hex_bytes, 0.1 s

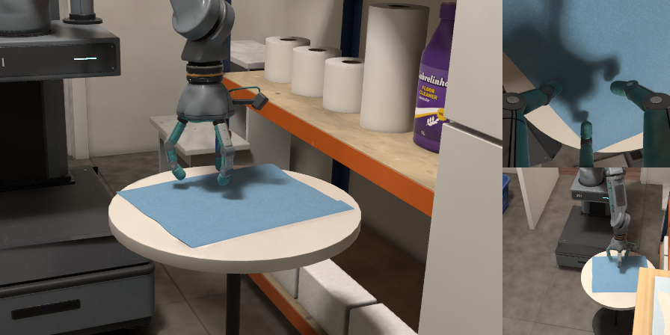R -62 398 1147, 4 100 -6, -43 -4 -90, 74, tips 0 -45 147, 39 22 147, -38 23 147. Camera 896, 1 32 95, 100 -3 0

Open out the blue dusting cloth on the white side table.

7FC7F683C8008008007A9800800800800800800800800800
